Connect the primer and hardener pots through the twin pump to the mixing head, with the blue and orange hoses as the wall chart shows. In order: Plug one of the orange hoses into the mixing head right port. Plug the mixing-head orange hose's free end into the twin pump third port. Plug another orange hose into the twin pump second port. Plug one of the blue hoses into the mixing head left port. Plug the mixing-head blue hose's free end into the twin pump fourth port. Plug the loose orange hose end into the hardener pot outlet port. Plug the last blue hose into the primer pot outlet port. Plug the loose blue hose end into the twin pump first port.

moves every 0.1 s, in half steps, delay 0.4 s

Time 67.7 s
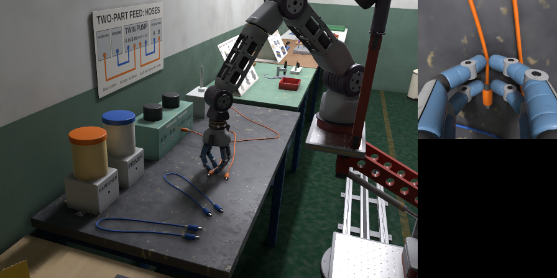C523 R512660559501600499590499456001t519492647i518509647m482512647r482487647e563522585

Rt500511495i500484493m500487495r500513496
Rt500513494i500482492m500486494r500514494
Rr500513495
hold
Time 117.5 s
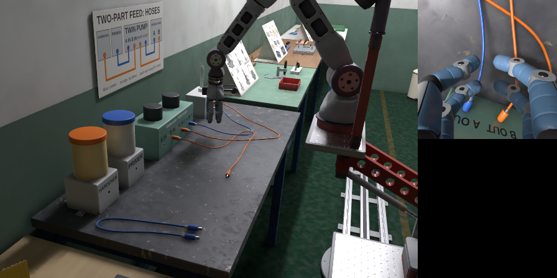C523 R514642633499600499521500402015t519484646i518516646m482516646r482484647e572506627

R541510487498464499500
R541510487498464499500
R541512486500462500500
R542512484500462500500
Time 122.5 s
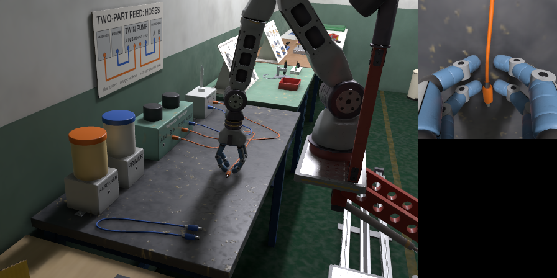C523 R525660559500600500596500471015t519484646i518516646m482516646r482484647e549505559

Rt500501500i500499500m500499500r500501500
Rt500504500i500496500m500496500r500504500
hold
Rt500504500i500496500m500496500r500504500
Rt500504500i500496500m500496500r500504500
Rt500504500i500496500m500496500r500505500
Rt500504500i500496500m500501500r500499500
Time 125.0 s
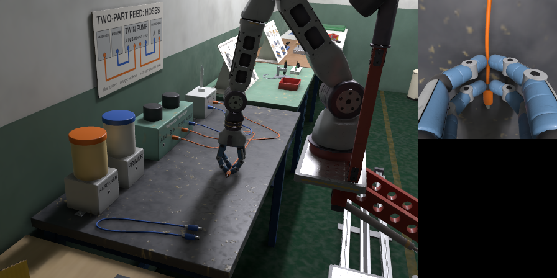C523 R525659559500600500596500471001t518493648i518509648m482509646r482491646e550505559

R480466461500504500500
R475470454500506500500
R471478443500506500500
R465486436500506500500
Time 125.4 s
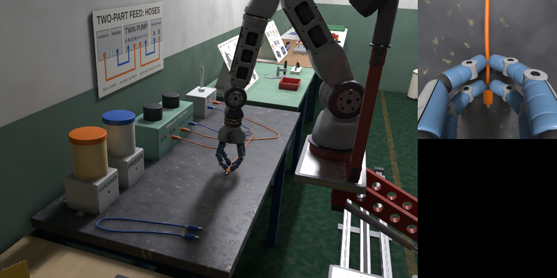C523 R524654556500600500596500470001t518492648i518509648m482510647r482490646e555501556

R460492432498508499500
R458494431498508499500
R457496430500508500500
R457498428500508500500
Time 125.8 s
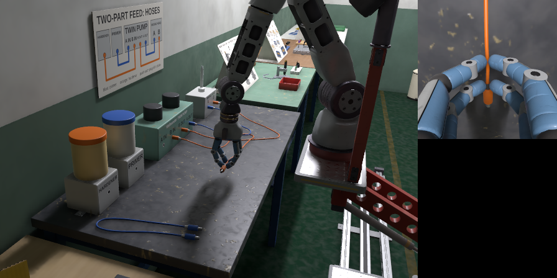C523 R518648544500600500594500467001t518492648i518509648m482510647r482490646e558500550

R459498429500508500500
R458498431497508501500
R458496431497508501500
R458498431500508500500
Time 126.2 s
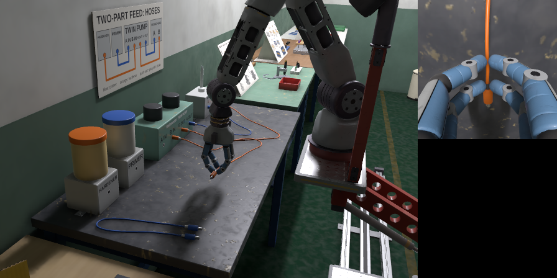C523 R509647530501600501592500461001t518492648i518509648m482510647r482490646e555503542

R457498430500508500500
R458498433499508502500
R463496440497508501500
R471496448498506499500
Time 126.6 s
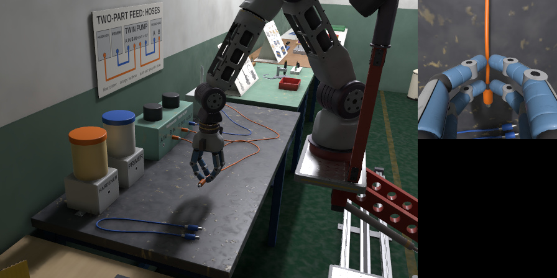C523 R502647517500600500590499456001t518492648i518509648m482510647r482490646e552507535

R478500462500504500500
R487500475
R494500489499502502500
hold
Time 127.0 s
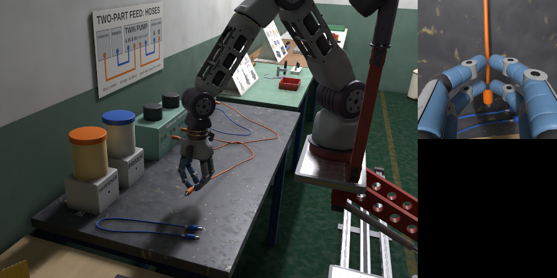C523 R494646504500600500587499452001t518492648i518509648m482510647r482490646e548512529

hold
hold
hold
hold
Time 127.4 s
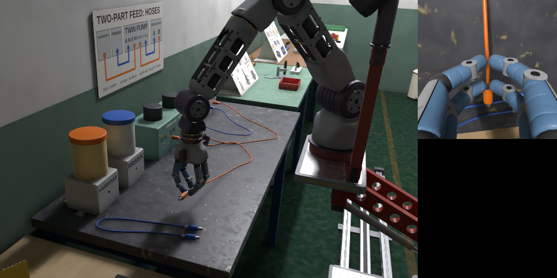C523 R491646499500600500587500450001t518492648i518509648m482510647r482490646e548513527

R501498503
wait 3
R494500495
R489500486501502498500
R477500472500506500500
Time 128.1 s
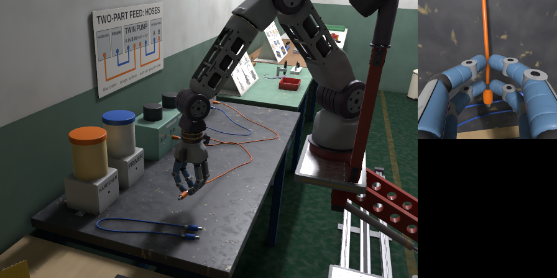C523 R492646500500600500587500450001t518492648i518509648m482510647r482490646e548512527

R470500460500510500500
R459498449499512502500
R454498442498512499500
R451496439497512501500
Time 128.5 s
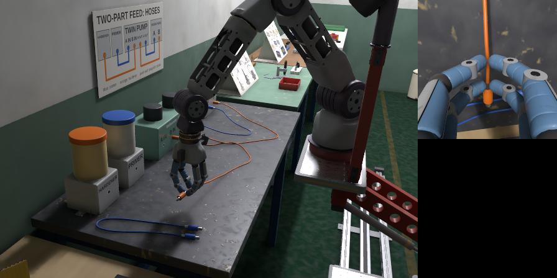C523 R488646496500600500585500448001t518492648i518509648m482510647r482490646e547514526

R450498436499514502500
R451498439499514502500
R451500443499516502500
R456500456497520501500
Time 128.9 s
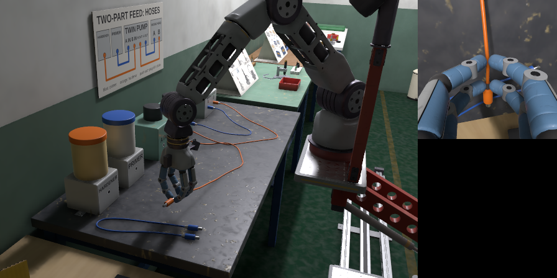C523 R480646486500600499581499441001t518492648i518509648m482510647r482490646e543521520

R464500468497524501500
R468500488497530501500
R474502499498534504500
R476502509498536504500
